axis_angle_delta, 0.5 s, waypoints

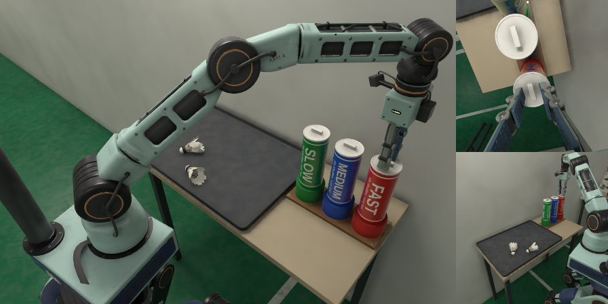R 482 -453 272, -1 0 -100, 99 -16 -1, 30. Camera -214 -517 845, 60 46 -66, 56 -82 -6

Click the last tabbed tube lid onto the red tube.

position: -0.3 0.2 2.6; rotation: 0.16 -0.79 0.59 0.2
